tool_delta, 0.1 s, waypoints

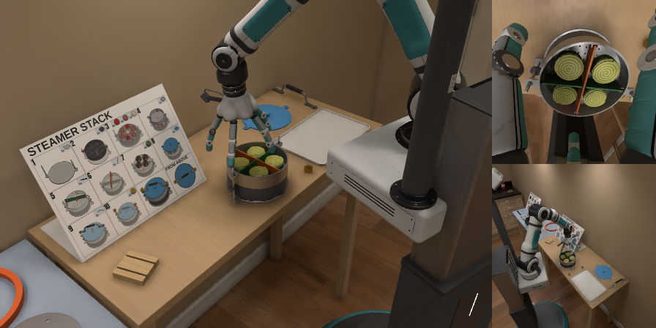R -22 733 1128, 11 99 0, 99 -11 8, 158, tips 0 -90 147, 112 -36 130, 53 73 146, -53 73 147, -110 -36 132. Base. Camera 1763, -1 58 81, 100 2 0

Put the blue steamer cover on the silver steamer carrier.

R527508497500500500487t500510500i500500500m493490501r507491500l498499498 B501500500
